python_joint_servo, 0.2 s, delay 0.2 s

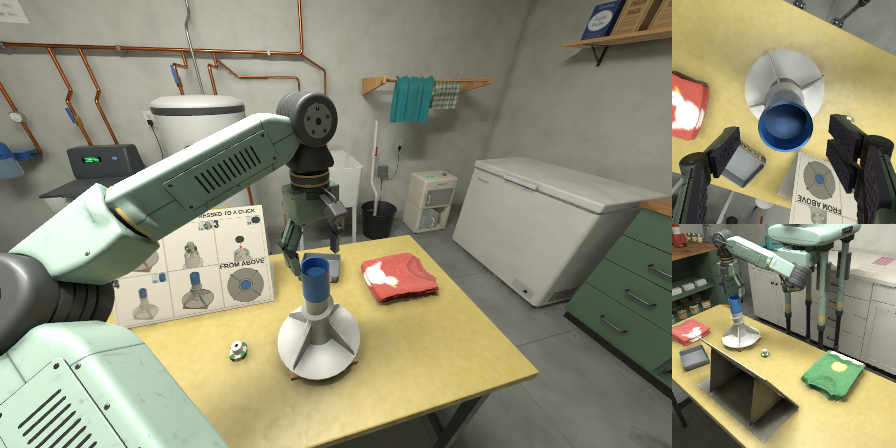R joints -50 112 57 108 57 111 87, 592 -70 1087, 0 0 -100, -37 93 0, 85. Torso joints 616. Base. Camera 243 -23 1369, 83 -22 -52, -25 -97 0
arm.servo_j([-0.875, 1.954, 1.000, 1.892, 0.988, 1.936, 1.523])
arm.gripper.move(0.085)
torso.move(0.616)
base.move(0.000, 0.000, 0.000)

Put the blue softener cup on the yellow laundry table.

arm.servo_j([-0.888, 1.907, 1.037, 1.961, 1.030, 1.894, 1.508])
